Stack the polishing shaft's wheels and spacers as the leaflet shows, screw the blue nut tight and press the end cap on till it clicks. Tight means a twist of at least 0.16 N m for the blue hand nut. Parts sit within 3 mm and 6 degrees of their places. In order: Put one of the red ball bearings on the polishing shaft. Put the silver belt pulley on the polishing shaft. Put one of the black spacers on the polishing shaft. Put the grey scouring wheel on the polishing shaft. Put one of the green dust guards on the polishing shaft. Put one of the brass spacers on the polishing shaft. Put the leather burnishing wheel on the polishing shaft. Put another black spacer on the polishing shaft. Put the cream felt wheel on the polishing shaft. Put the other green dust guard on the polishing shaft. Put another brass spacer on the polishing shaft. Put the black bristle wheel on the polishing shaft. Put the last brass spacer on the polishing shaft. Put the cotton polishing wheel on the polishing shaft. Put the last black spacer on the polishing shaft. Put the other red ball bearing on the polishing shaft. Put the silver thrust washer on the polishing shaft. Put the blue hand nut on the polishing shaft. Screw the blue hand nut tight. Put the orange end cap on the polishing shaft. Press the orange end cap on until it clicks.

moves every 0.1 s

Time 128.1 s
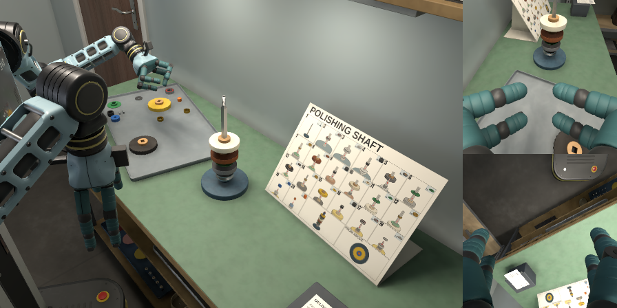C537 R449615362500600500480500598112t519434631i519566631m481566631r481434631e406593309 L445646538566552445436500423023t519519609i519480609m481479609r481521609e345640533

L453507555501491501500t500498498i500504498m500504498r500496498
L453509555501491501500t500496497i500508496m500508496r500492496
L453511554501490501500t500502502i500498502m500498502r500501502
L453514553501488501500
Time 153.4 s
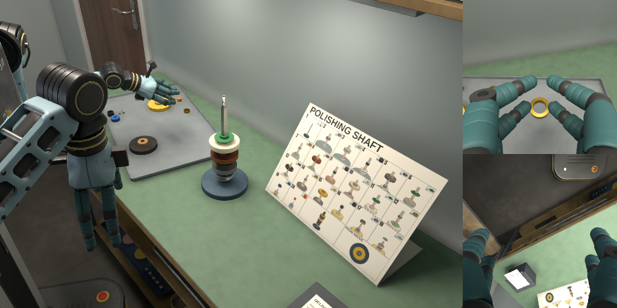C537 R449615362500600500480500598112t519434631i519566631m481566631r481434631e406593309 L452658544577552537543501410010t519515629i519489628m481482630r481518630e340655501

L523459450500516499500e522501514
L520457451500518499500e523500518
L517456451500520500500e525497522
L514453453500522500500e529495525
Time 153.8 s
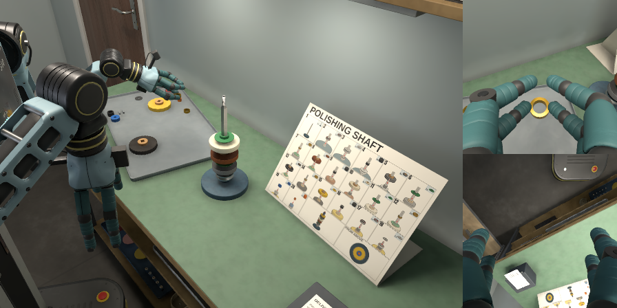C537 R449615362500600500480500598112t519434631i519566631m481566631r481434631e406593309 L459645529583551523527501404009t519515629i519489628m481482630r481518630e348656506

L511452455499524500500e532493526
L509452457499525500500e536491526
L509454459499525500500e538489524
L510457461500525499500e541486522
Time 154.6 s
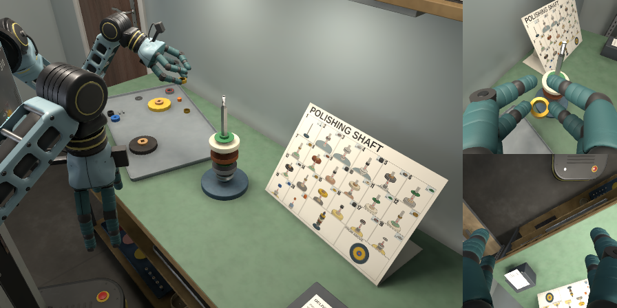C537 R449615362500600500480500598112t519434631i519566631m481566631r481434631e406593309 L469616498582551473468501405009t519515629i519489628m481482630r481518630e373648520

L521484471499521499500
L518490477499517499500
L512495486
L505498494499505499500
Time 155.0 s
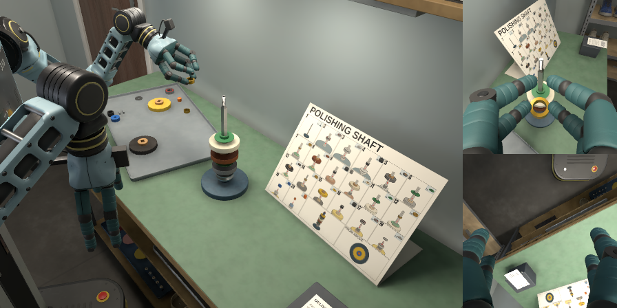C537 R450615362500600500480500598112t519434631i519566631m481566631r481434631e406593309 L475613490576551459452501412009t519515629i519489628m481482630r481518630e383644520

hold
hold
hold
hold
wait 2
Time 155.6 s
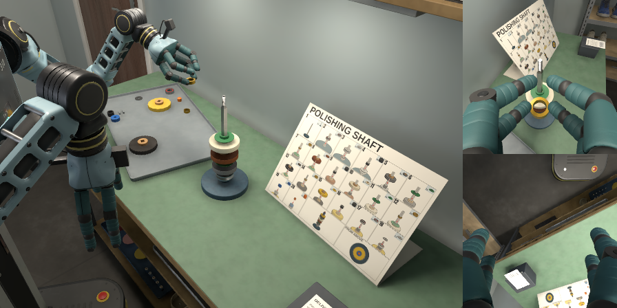C537 R449615362500600500480500598112t519434631i519566631m481566631r481434631e406593309 L475613490576550458451500413009t519515629i519489628m481482630r481518630e383644520

hold
L509499494
L521500488
L535500480
L543500475
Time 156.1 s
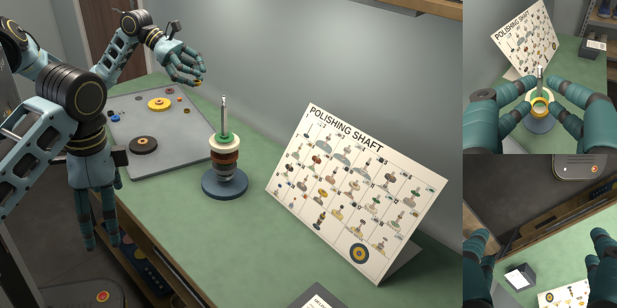C537 R449615362500600500480500598112t519434631i519566631m481566631r481434631e406593309 L481613487575550458451500413009t519515629i519489628m481482630r481518630e388642518

L544500474
L539499477
L529501483
L519503488
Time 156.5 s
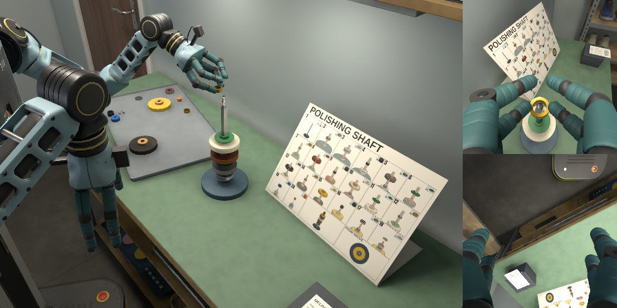C537 R450615362500600500480500598112t519434631i519566631m481566631r481434631e406593309 L495614479575551458451500413009t519515629i519489628m481482630r481518630e398638513

L510506494
L504508498
L500513501
L499518501
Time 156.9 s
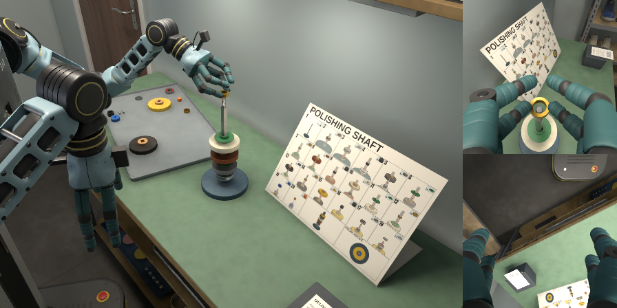C537 R449615362500600500480500598112t519434631i519566631m481566631r481434631e406593309 L498617477576550458451500413009t519515629i519489628m481482630r481518630e398638511

L498525501
L499530501
L498537501
L498543501
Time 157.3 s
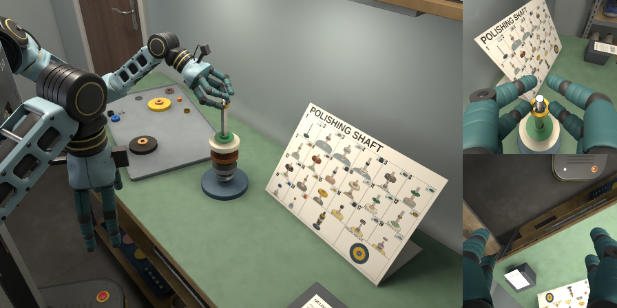C537 R449615362500600500480500598112t519434631i519566631m481566631r481434631e406593309 L498626477576550458451500413009t519515629i519489628m481482630r481518630e394642511

L498548501
L499550501
L499543500
L498532500
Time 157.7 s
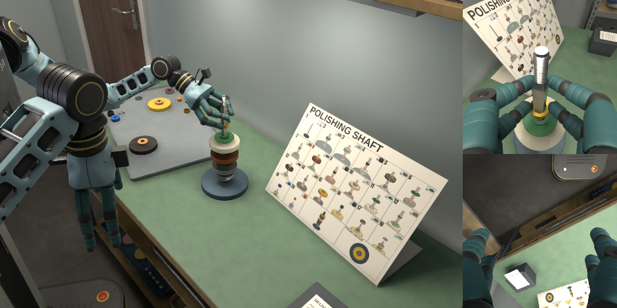C537 R449615362500600500480500598112t519434631i519566631m481566631r481434631e406593309 L498643477576550458451500413009t519515629i519489628m481482630r481518630e387647509

L498518500
hold
hold
hold
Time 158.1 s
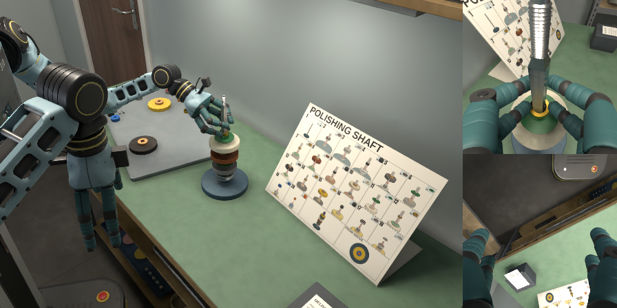C537 R449615362500600500480500598112t519434631i519566631m481566631r481434631e406593309 L498647477576550458451500413009t519515629i519489628m481482630r481518630e385648509

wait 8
Lt500501500i500498500m500505498r500495498
L499500501t500508501i500490502m500498500r500503500
L499501501t500515502i500481503m500489501r500511501
Lt500516502i500480502m500486501r500514501
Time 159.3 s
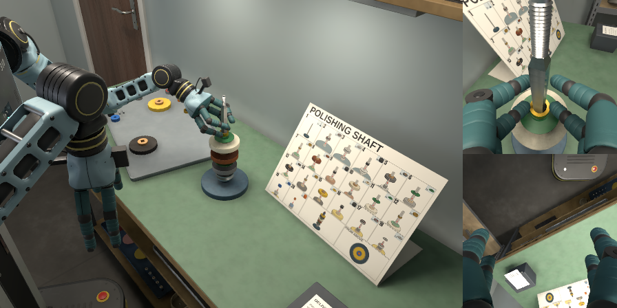C537 R449615362500600500480500598112t519434631i519566631m481566631r481434631e406593309 L498648477576550458451500413025t519522630i519481630m481479631r481521630e385648509

Li500486501
L497498501
L491496505
L483494510
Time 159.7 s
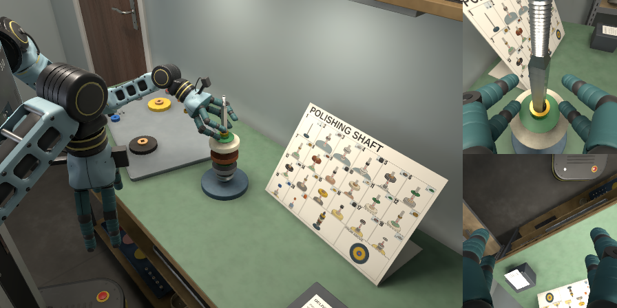C537 R450615362500600500480500598112t519434631i519566631m481566631r481434631e406593309 L497647478576550458451500413048t519533631i519468631m481468631r481532631e384648509

L470494519
L460496526
L451499533
L447503538
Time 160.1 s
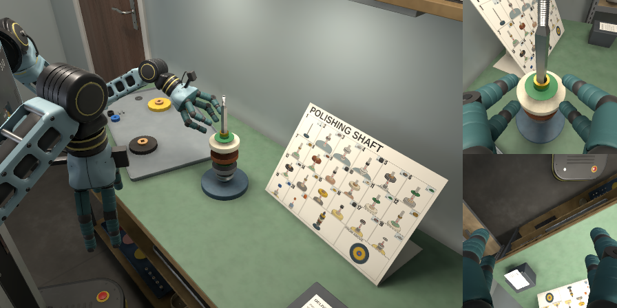C537 R449615362500600500480500598112t519434631i519566631m481566631r481434631e406593309 L485646485576550458452500412049t519533631i519468631m481468631r481532631e374650514

L446506540499500499500
L446509540
L446511540500498499500
L446514540500497500500
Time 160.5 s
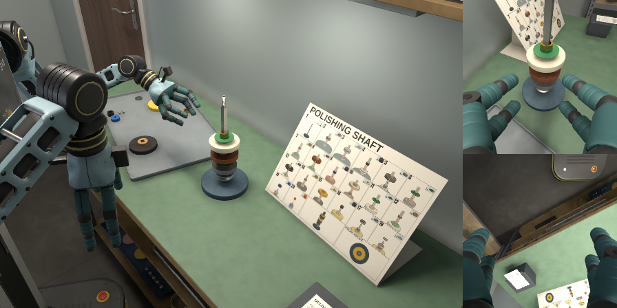C537 R449615362500600500480500598112t519434631i519566631m481566631r481434631e406593309 L467649498577549458452500412049t519533631i519468631m481468631r481532631e354650520

L447517539500494500500
L447521537500491501500
L448524535500487501500
L448528534500485501500
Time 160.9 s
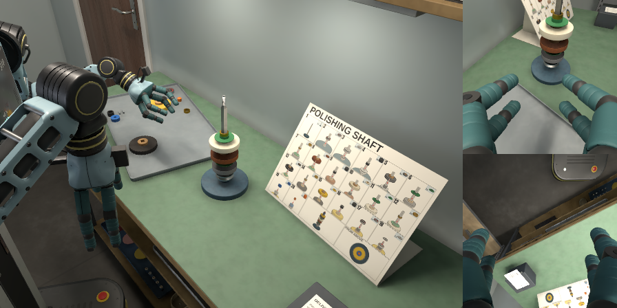C537 R449615362500600500480500598112t519434631i519566631m481566631r481434631e406593309 L449655511580549466461500408049t519533631i519468631m481468631r481532631e332648517

L450533532500482501500
L452538530501480501500
L456544526501479501500
L461547523501479501500
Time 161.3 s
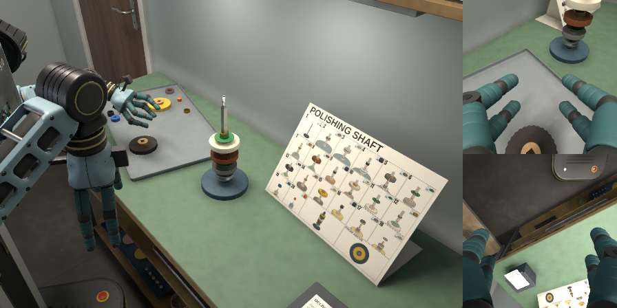C537 R449615362500600500480500598112t519434631i519566631m481566631r481434631e406593309 L434667522585549483481500402049t519533631i519468631m481468631r481532631e315644503

L469544517500481501500
L478537511500484501500
L487524506
hold
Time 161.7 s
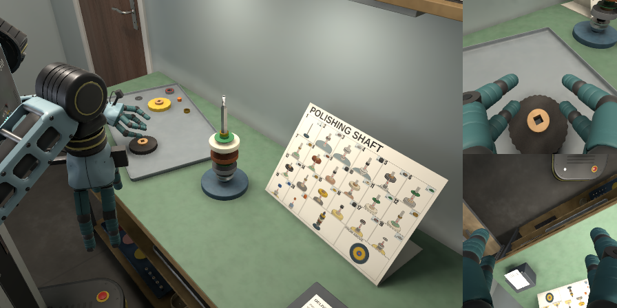C537 R449615362500600500480500598112t519434631i519566631m481566631r481434631e406593309 L426679526587550499499500400049t519533631i519468631m481468631r481532631e311642491

hold
L499501501500499500500
hold
hold
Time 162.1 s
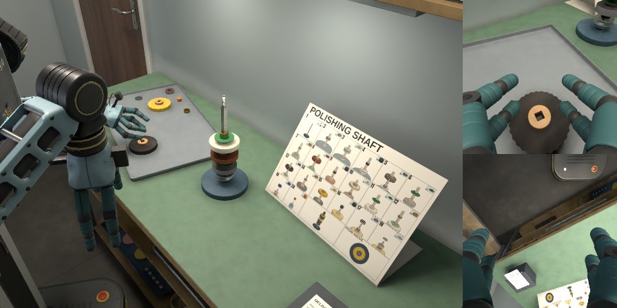C537 R449615362500600500480500598112t519434631i519566631m481566631r481434631e406593309 L425681527587550501501500400049t519533631i519468631m481468631r481532631e310642491

L499511500500496500500
L499521500500492500500
L499528500500492500500
L499526500
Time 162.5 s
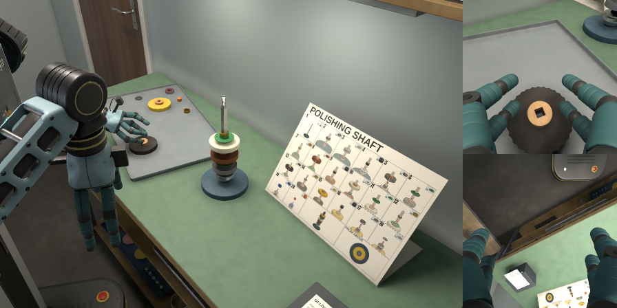C537 R449615362500600500480500598112t519434631i519566631m481566631r481434631e406593309 L425687527586550507508500400049t519533631i519468631m481468631r481532631e312643487

L499518500500498500500
L499509501500499500500
hold
hold
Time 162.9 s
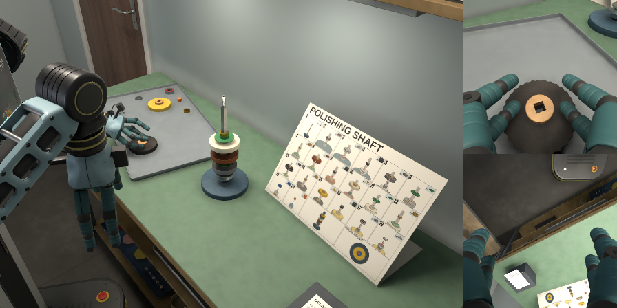C537 R449615362500600500480500598112t519434631i519566631m481566631r481434631e406593309 L425691527586550509510500400049t519533631i519468631m481468631r481533631e313644486

hold
L499502501t500494500i500506500m500506500r500494500
Lt500496500i500503500m500503500r500497500
Lt500490498i500514497m500515497r500485497
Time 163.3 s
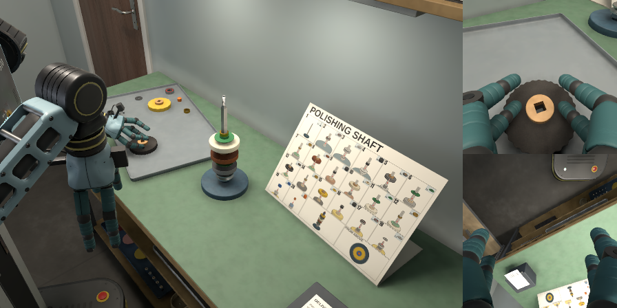C537 R449615362500600500480500598112t519434631i519566631m481566631r481434631e406593309 L425691527586550509510500401042t519529631i519471631m481469631r481531631e313644486

Lt500480493i500531489m500532488r500468489
Lt500470487i500544477m500546476r500455477
Lt500474487i500537477m500543474r500457475
L499498500t500488494i500518489m500540477r500460477
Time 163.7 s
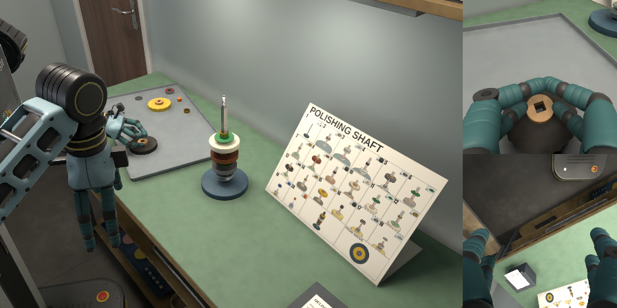C537 R449615362500600500480500598112t519434631i519566631m481566631r481434631e406593309 L425691527586550509510500401000t519509625i519499621m481478630r481523630e313644486

L499493500t500493498i500508497m500535483r500465483
L499485500t500497500i500504500m500530487r500470487
L501477500500501500500t500499501i500501501m500526490r500474490
L508466499500505501500t500511505i500481508m500502501r500497501
